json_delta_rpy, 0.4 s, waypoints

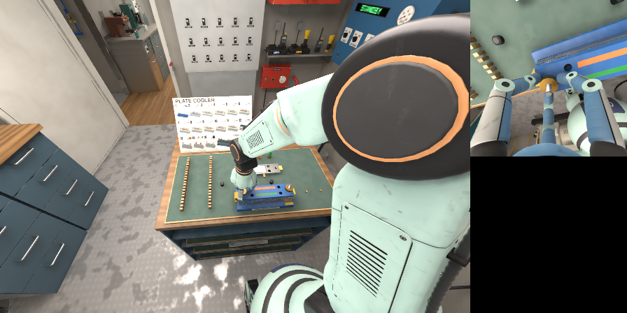R 359 148 107, 0 0 -100, -74 -67 0, 30, tips 0 -23 147, 20 12 146, -19 11 147. Base. Head -5 49. Camera 46 204 680, 66 -5 -75, -8 -100 0

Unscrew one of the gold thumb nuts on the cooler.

{"arm": {"position": {"x": -0.2, "y": -0.2, "z": 0.2}, "grip": 0.08, "thumb": {"thumb_x": 0.0, "thumb_y": 16.3, "thumb_z": -6.9}, "index": {"index_x": -18.2, "index_y": -10.7, "index_z": -9.2}, "middle": {"middle_x": 20.3, "middle_y": -12.0, "middle_z": -10.7}}, "base": {"forward": 0.0, "left": -0.1, "turn_left": 0.0}}
